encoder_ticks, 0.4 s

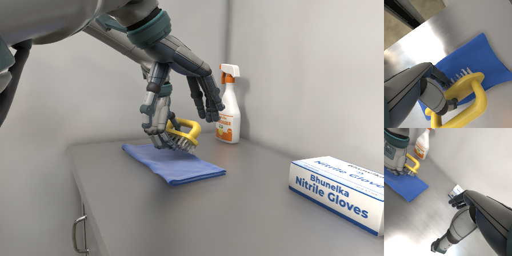R joints 112 37 96 103 52 98 -156, 535 -20 185, 0 1 -100, 97 25 1, 93, tips 15 -10 122, 21 103 119, 4 105 123, -12 106 119, -28 102 98. L joints 146 0 -7 84 20 -64 -151, 617 285 65, 67 23 -71, 67 22 70, 32, tips 15 -20 122, 21 -67 123, 4 -67 123, -12 -69 119, -27 -67 108. Torso joints 734. Camera 378 -497 276, 35 91 -21, 94 -35 3
3323,2465,3138,3217,2643,3161,271,93,15,-10,122,21,103,119,4,105,123,-12,106,119,-28,102,98,3705,2043,1969,3006,2274,1325,333,32,15,-20,122,21,-67,123,4,-67,123,-12,-69,119,-27,-67,108,734

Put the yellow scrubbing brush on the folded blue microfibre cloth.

3323,2466,3138,3218,2642,3161,272,93,15,-10,122,21,103,120,4,105,123,-12,106,119,-28,102,98,3706,2045,1970,3020,2263,1354,314,17,16,-31,120,21,-61,122,4,-65,123,-12,-69,119,-27,-67,108,734
